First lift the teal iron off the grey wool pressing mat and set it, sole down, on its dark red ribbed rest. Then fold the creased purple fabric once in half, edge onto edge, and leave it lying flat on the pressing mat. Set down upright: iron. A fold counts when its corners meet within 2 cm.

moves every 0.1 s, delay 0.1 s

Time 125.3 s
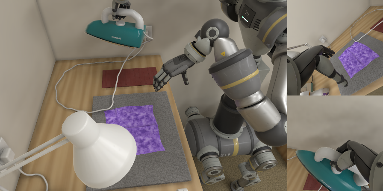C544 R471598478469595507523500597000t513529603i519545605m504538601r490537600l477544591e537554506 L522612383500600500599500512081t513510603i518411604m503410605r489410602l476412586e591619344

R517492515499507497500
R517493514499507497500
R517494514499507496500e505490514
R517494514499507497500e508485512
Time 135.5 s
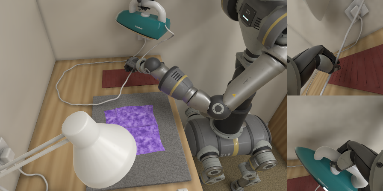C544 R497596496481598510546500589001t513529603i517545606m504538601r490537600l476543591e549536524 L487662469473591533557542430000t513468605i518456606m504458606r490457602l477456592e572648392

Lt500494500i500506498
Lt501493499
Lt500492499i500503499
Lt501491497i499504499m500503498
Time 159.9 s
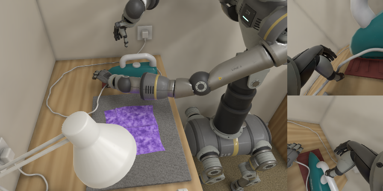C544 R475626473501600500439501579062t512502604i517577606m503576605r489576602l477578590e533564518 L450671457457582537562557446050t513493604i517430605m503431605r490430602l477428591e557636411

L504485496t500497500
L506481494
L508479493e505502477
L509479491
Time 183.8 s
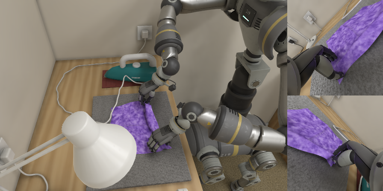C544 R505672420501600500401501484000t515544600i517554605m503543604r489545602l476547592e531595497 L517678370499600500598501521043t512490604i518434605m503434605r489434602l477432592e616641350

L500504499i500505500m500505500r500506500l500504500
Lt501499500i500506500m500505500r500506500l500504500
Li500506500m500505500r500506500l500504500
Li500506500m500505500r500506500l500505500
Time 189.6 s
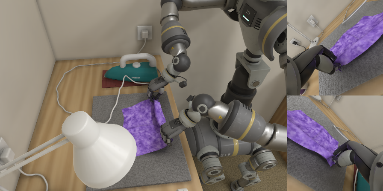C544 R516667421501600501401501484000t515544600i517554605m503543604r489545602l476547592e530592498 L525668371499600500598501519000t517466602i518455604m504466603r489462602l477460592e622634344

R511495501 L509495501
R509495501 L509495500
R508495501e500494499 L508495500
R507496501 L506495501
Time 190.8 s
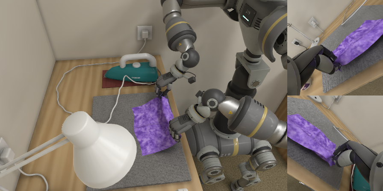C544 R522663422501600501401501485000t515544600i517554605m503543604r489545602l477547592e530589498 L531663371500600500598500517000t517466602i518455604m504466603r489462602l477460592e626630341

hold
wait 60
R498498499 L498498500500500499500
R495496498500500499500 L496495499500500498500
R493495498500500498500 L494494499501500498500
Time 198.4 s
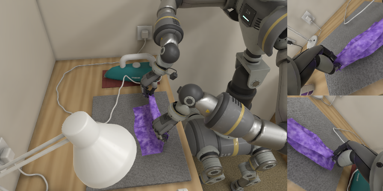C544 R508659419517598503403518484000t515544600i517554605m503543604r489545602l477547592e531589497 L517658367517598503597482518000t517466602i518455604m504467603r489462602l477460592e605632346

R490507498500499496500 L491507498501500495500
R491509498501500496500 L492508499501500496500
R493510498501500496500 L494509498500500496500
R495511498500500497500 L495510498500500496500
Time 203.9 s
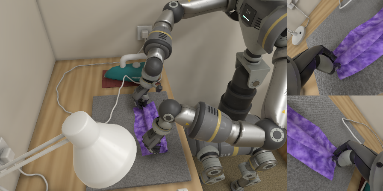C544 R503675417533594506407534483000t515544600i517554605m503542604r489545602l477547592e533600491 L513674366534594506592466519000t517466602i518455604m504467603r489462602l477460592e597636352

R501504500 L500504500
R501502500
L500501500
hold
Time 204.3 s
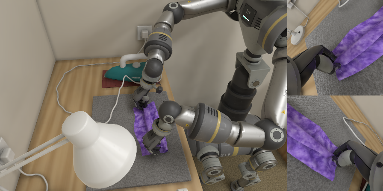C544 R503676417533594506407534483000t515544600i517554605m503542604r489545602l477547592e533601491 L513675366534594506592466519000t517466602i518455604m504467603r489462602l477460592e597637352

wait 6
Rt500510495i500490497m501498499r500502501l500502501 L500500500501500501500t498485494i499509497m500500499r500498500l499499500
R500499500500500501500t498492503i500502500m500511502r500513502l498512502 Lt497501500i499495501m499484504r498487503l496489503
Rt497467506i500518501m500524503r500525502l498525501 L500499499500500502500t496524503i499475502m499468505r498467502l497470501
R499499500499500502500t498456505i500525501m500534502r500531499l501527498 L500498499499500502500t496537503i499469501m499461503r500462499l502464497
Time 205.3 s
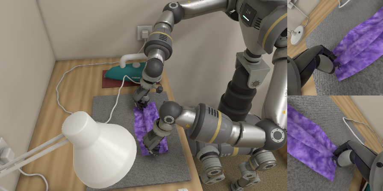C544 R503675417532594506407533483000t515541601i517556605m503548605r489554604l475555594e533600491 L513675366533594507592467518000t516466602i518451605m504458605r488454604l474452594e598637352

R499498500499500503500t499463501i500521500m500524500l501518497 L500498500499500502500m500468499r501476498l504474495
R500497500m500514499r500512498l502510497 L500497501500501503500t499517499i500486499m500482498r503490498l503487496
R500498500500500502500i500504499m500506499l501506497 L500498500500501503500i501491498r501494499l501495498
R500498500499500503500l501504498 L500498500499500503500i500497499
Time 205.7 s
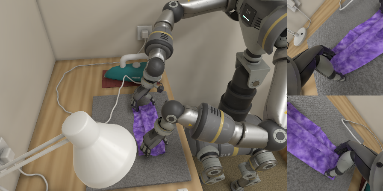C544 R503674417529596505406529483068t513499604i517580605m503579606r489581602l476579590e533599492 L513674366528596506594471518069t513501605i517419606m503420606r489422603l477420590e600637351

R499498500499500503500m500502499 L499498500499500503500r500497499
R499497500500500503500l500499501 L499498500500500503500
R500497499500500503500l500499501 L500498500500500502500
R500498500499500502500l500501500 L500498500499500502500
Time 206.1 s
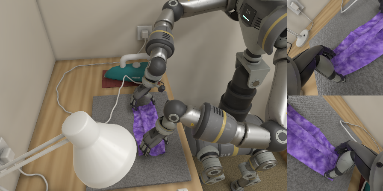C544 R503674417525597505405525482071t513498604i517581605m503581605r489581602l477581589e532599493 L513674366525597505595475518071t513502604i517419605m503419605r489419602l477419589e601637350

R499498501499500502500 L500498500499500503500
R499498501500500502500 L500498500500500503500
R500498500500500502500
L500499500500500501500
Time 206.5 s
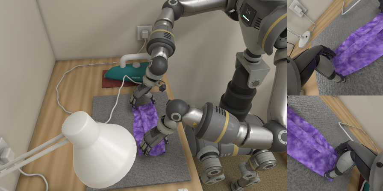C544 R502673417522598504404522482071t513498604i517581605m503581605r489581602l477581589e532598493 L513673366521598504596478518071t513502604i517419605m503419605r489419602l477418589e603637350

R500500500
hold
hold
R500499500500500502500 L500498500500500502500
R500497500499500504500 L500497500499500503500
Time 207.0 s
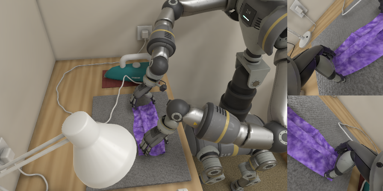C544 R502672417521598504404521482071t513498604i517581605m503581605r489581602l477581589e532598493 L513673366521598504596479518071t513502604i517419605m503419605r489419602l477418589e603637350

R501495500499500505500 L500496501499501504500
R501495499499500505500 L500495501499501505500
R501496498499501506500 L500495501499501506500
R502497498499501506500e499493498 L500496502499500506500
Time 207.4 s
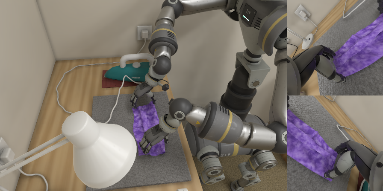C544 R502671417514599502403515482071t513498604i517581605m503581605r489581602l477581589e532596494 L512671366514599503597485518071t513502604i517419605m503419605r489419602l477418589e605636349

R502498498500500504500 L500497502499500504500
hold
hold
hold
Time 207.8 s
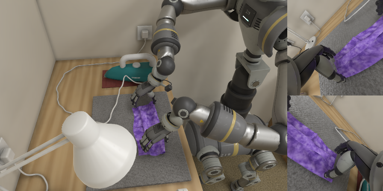C544 R503670416508600502402509483071t513498604i517581605m503581605r489581602l477581589e531594493 L512669367509600501598491518071t513502604i517419605m503419605r489419602l477418589e607637348

R501499499499500503500t500503500i500498500m500498500r501498500l500498501 L500500501500500503500t500498500i500503500m500501500r500502500l500501501
R502498497499500506500t500507500i500494500m500494500r501495500l500495502 L499499502499501506500t500494500i500506500m500505500r500506500l500504502
R502499496499501506500t500510500i500491500m500491500r500492500l500493502 L499499503499501506500t500491500i500509500m500508500r500509500l500507502
R502500496499501506500t500511500i500490500m500490500r500490500l500491502 L499499504499501505500t500490500i500510500m500510500r500510500l500509502
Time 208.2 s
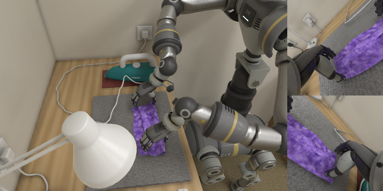C544 R503669415502600500401502483058t513504604i517575605m503575605r490576602l477576591e532594493 L512669368502600500599498517060t513497604i517425605m503424605r489425602l477423591e609637348

R501501497500500505500t500511500i500490500m500490500r500489500l500490501 L498500504499501505500t500489500i500511500m500511500r500510500l500510501
R501501498500500504500t500511500i500489500m500489500r500489500l500490500 L499500502499500504500t500489500i500511500m500511500r500510500l500510500
R501503499t500510500i500489500m500489500r500489500l500490500 L500502501500500502500t500489500i500511500m500511500r500511500l500510500
R501504500t500509500i500489500m500489500r500489500l500490500 L500503500t500490500i500511500m500511500r500511500l500510500
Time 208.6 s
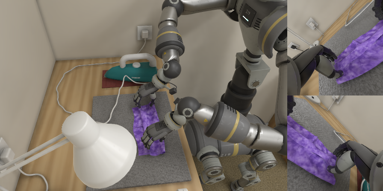C544 R503670414496600500401496483032t513517604i517561605m503562605r490562602l477563592e532595491 L511669369497600499599503516033t513484605i517439605m503438606r489438602l477436592e611638348

R500505500t500509500i500489500m500489500r500489500l500490500 L500505500t500490500i500510500m500511500r500511500l500511500
R499506500t500508500i500495500m500495500r500495500l500495500 L500507500t500494500i500504500m500506500r500505500l500505500
R499507500t500503500i500496500m500496500r500496500l500496500 L500508500i500503500m500504500r500504500l500504500
R500508500t500503500e501510501 L500507500i500501500
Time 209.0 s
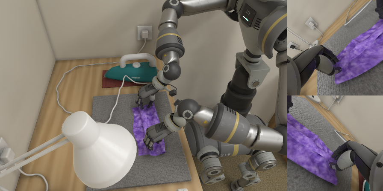C544 R503672414496600500401496484014t513526604i517552605m503553605r490553602l476555592e532596491 L511672369497600499599503516015t513475605i517447605m504447606r489447602l477445592e611639349

R501508500t500504498i500496499m500498499 L500507500t500493498i500505499m500503499r500501500
R500507500t499500500i501500500m500499500e502512502 L500507500t500499500i500501500m500501500
R500506500t500500501 L500506500t500497499i500501499m500501499
R500504500t500499501i500501500 L500504500t500501501i500499501m500499500
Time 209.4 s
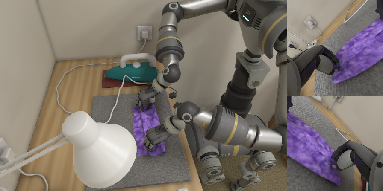C544 R503675414496600500401496483010t513528604i518550605m503551605r490551602l476553592e533601491 L511674369497600499599503516009t513472604i517450605m504450605r489449602l477447592e612640350

R500502500
hold
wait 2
R500501500 L501501500
R501501500 L502504501
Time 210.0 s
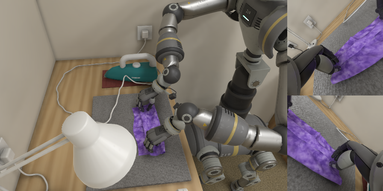C544 R503676414496600500401496483010t513528604i517551605m503550605r490551602l476553592e533602492 L511675369497600499599503516011t513472605i517449606m504449605r489448602l477447592e612640350

R501502500 L502504501
L501503500
R500502500 L500502500
R500502500 L500502500
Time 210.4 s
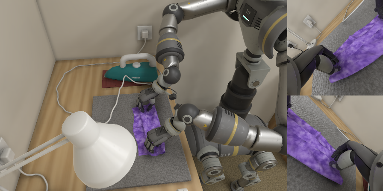C544 R504677414496600500401496484010t513528604i517551605m503550605r490551602l476553592e533602491 L512677369497600499599503516011t513472605i517449606m504449605r489448602l477447592e613640350

R500502500 L500503500
R500502500
R500502500 L500502500
R500502500 L500503500
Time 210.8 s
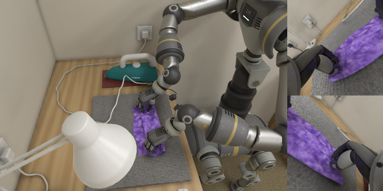C544 R504678414496600500401496483010t513528604i517551605m503550605r490551602l476553592e533603491 L512677369497600499599504516010t513472605i517449606m504449605r489448602l477447592e613641350

R500503500
Li501500499
L500502500
hold
Rm500501500
hold
Lt500501499
R498502500t500495500i500504500m500504500r500504500l500504500 L498502499t500505499i500496500m500497500r500497500l500496500
R496502499500500499500t500490500i500508500m500507500r500507500l501507500 L496502499500500499500t500510499i499493500m500493500r500493500l500493500
R494502499500500498500t500486500i500510500m500510500r500508500l500508500 L494502499500500498500t500514500i499490501m500489500r500491500l500492500
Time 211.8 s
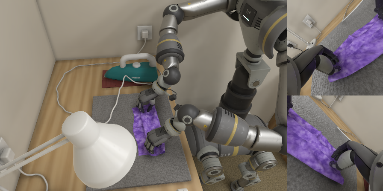C544 R503678414496600500401496483014t513526604i517553605m503553605r490553602l476555592e533603491 L511677369497600499599503516014t513474604i518447605m504448605r489447602l477445592e612641351

R494502499500500498500t500482500i500511500m500511500r500509500l500510500 L494502500500500498500t500517500i500489501m500485500r500491500l500490500
R495502499500500498500t501480499i500511500m500513500r500510500l500512500 L494501500500500498500t500519500i500485501m500483500r500490500l500491500
R495502499t501482499i500510500m500511500r500509500l500508499 L494502499t500515499i500486500m500486499r500492500l500493500
R495502499500500499500i500505500m500509500l500504499 L494502499500500499500t500503500i500487499m500491499l500495500
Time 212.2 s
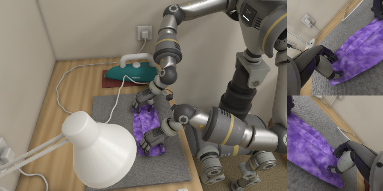C544 R501678414499600500401499484045t513508604i517566605m503566605r490565602l477569592e533604491 L509677369500600499599501516048t513494604i517436606m503430605r489435602l477433592e609641351

R495501499t500496500i500499500m500504500r500501500 L496502499t500498501i500498500m500499500r500499500l500498500
Rt500513501i500493500m500497501r500496500l500496500 L497502499t500487501i500508500m500505501r500504500l500504500
R499502500t500525499i500488499m500493500r500494500l500494500 Lt501479498i500514498m500509500r500505500l500506500
Rt501531496i500486498m500492499 Lt502473495i500516497m500509499r500505500
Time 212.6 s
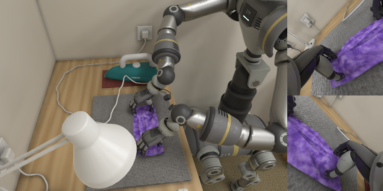C544 R499678414500600500401500484051t513504604i517567605m503568604r490567602l477569591e534604491 L507677368500600499599500516049t513492604i517434605m503427604r489433602l477431592e607641352

Rt501522496i500489498m500492499r500495500l500495500 Lt501483496i500512498m500509499r500506500l500506500
Rt500508498i500494499m500493500r500493500l500493500 Lt500496499i500506500m500507500r500508500l500508500
R500501500t500497501i500497500m500494501r500491500l500491500 Lt499505502i500502501m500506501r500508500l500508500
Rt499493502i500499501r500492500l501492500 Lt499507503i500500501r500507500l500506500
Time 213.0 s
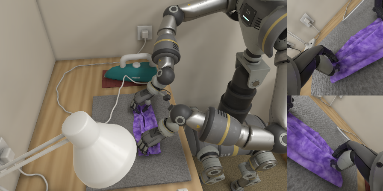C544 R499678414500600500401500484012t514532601i518553603m503559603r490560602l476561592e534604491 L507678368500600499599500516013t514469601i517450603m503437604r489441602l477440592e607641352

Rt499494502i500500501r500494500l501494500 Lt499506502i500500501r500505500l500505500
Rt499495502r500496500 Lm500502500r500504500
Rt500496501i500501501m500499501l500498500 Lt500503501i500500501m500502501l500503500
Rt500497501m500499501r500498500l500498500 Lr500502500
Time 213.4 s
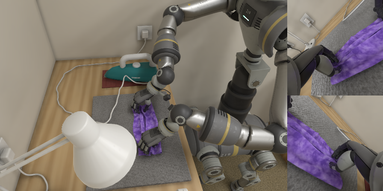C544 R499678414499600500401499484016t513525603i517552604m503555604r490551603l477552592e534604491 L507678368500600499599500516018t513476603i517450604m504440604r489449602l477447592e607641352

Rr500498500 Lt500502501
Rm500498501l500498500 Lm500503500r500502500l500502500
hold
Rm500498500r500499500
Rl500499500 Li500500501r500501500l500501500
Ri500499500
Lm500502500r500501500
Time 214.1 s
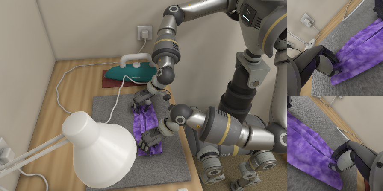C544 R499678414499600500401499484018t513522604i517553605m503554605r490548603l477550592e534604491 L507677368500600499599500516018t513478604i517451605m503442605r489452602l477450592e607641352

Rr500499500 Lt500499500i500501500r500501500l500501500
Lr500501500
Lm500501500r500501500l500501500
Ll500501500
Lm500501500r500501500
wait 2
Lm500501500
hold
Ll500501500
R501502500
R501499500 L501499500i500501500m500501500
R501496500 L501496500
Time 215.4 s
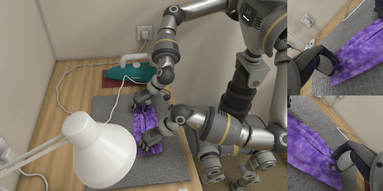C544 R499678414499600500401499484018t513522604i517552605m503553605r490547603l477549592e533604491 L507677368500600499599500516016t513477604i517452605m503445605r489454602l477453592e607641352

R501493500 L501492500t500499500m500501500
R502491500 L501490500r500501500
R501494500i500504500m500504500r500509500l500507500 L501494499m500501500
R500498500t500497500i500508500m500507500r500509499l500513500 Lt500499500i500493500r500492500l500494500
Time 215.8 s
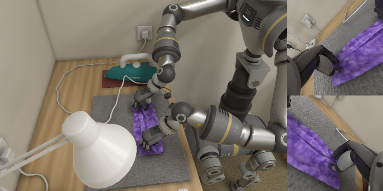C544 R500675414500600500401500484018t513522604i517552605m503553605r490547603l477549592e533602491 L508675368500600499599500516015t513476604i517453605m504446605r489454602l477453592e607640351

Rt500493500i500510500m500510500r500511500l500511501 L500500500t500503500i500490500m500497500r500488500l499489500
Rt500490500i500511500m500511500r500512500l500512500 Lt500506500i500488500m500493500r500485500l500489500
Rt500491500i500509500m500509500l501509500 Lt500510500i500488500m500490500r500491500l500489500
Rr500509500l500508499 Lt500511500i500489500m500489500r500489500l500489500
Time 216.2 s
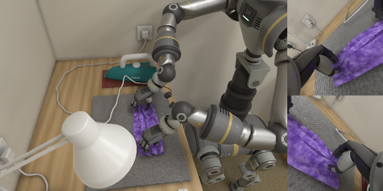C544 R500675414500600500401500484034t513516604i517563605m503563605r490560602l477563592e533602491 L508674368500600499599500516023t513479604i517443605m503443605r489443602l476443592e607640351

Li500492500m500492500r500491500l501490499
Ll500493499
L500500500t500499500i500501500m500501500r500500499l500499500
R501497500501500498500t500496500i500504500m500504500r500504500l500503500 L501497500501500498500t500502500i500499500m500499500r500498500l500498500
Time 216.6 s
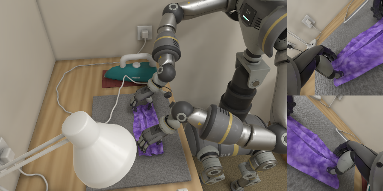C544 R500675414500600500401500484045t513510604i518568605m503568605r489569602l477571591e533602491 L508674368500600499599500516044t513489604i517432605m503432605r489432602l477431592e607640351

R503493501501500495500t500493500i500507500m500507500r500507500l501504500 L502493500501500495500t500505500i500495500m500495500r500495500l500495500
R504491502501500494500t500493500i500507500m500507500r500507500l501504500 L503492499501500494500t500509500i500491500m500491500r500491500l500492499
R504493503501500493500 L504493500501500493500
R504495501501500493500l500501500 L505495500501500493500l500497499
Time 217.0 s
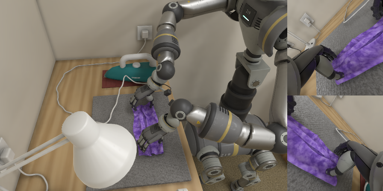C544 R501672414507600502402507484059t513504604i518575605m503575605r489576602l477576591e532600493 L509671368507600501598493516056t513495605i517426605m503426605r489425602l477424591e605638350

R505497501501499493500l499502499 L505496500501500494500
R505498501501499494500 L504498500501500494500
R504498501501500494500 L504499500501500494500
R504500500501500494500 L503500500501500494500
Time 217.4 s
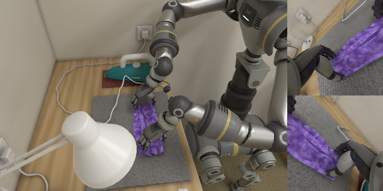C544 R504670415516599503403517483061t513502604i518576605m503576605r489577602l477575592e532600493 L512670368517599503597483516061t513497604i517424605m503424605r489423602l477422590e603637350

R503502500501500495500 L502500500501500495500
R502502500501500496500 L502500501501500496500
R502501500500500497500 L501500501501500497500
R501500500500500498500 L500501500500500498500
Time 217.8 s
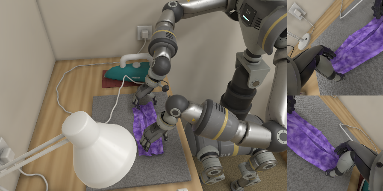C544 R505671415523597505404524483061t513502604i518576605m503576605r489577602l477575592e532600493 L513670368524597504596476515061t513497604i517424605m503424605r489423602l477422590e601636350

hold
hold
L501500500
hold
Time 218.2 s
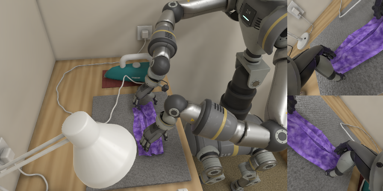C544 R505671415525597505405525483061t513502604i518576605m503576605r489577602l477575592e533601492 L513670368525597504596475515061t513497604i517424605m503424605r489423602l477422590e600636350

R499501499 L500501500
R499503497 L500503501
R500505497 L500505502
R500506497 L500506502500501500500
